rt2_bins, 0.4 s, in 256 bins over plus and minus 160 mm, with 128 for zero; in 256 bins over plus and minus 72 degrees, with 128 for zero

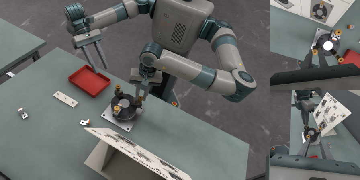R 613 -141 226, 22 70 -67, 95 -30 0, 44. L 587 71 147, 0 0 -100, 49 -87 0, 24. Base. Camera 1063 237 805, -58 -25 -77, -52 84 12

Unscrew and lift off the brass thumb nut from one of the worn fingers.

0 128 128 128 128 128 128 167 128 128 128 129 128 213 255 128 128 128
